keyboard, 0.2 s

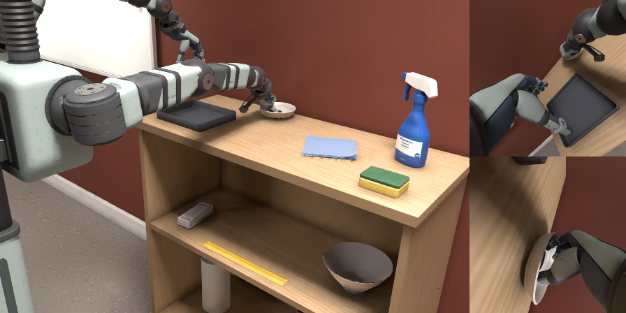R 134 462 1464, 62 76 20, -26 -4 97, 34, tips 12 7 104, 13 71 105, 6 37 63, -8 34 55. L -129 297 1377, 0 100 0, -66 0 -76, 81, tips 13 10 103, 18 -89 104, 3 -89 105, -11 -90 102. Camera 1361, 0 39 92, 100 -1 0

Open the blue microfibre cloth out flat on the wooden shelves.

R> a1 r4 s1 x1
